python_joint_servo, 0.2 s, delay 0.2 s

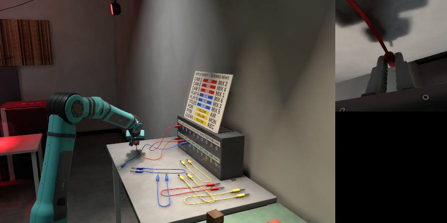R joints -58 12 103 35 31 -51, 440 732 55, 6 67 -74, -99 10 1, 13. Camera 390 -941 604, 15 97 -20, 99 -15 -1
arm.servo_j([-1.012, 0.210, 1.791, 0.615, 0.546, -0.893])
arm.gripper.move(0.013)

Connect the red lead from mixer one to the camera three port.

arm.servo_j([-1.004, 0.127, 1.754, 0.013, 0.527, -0.016])
arm.gripper.move(0.000)
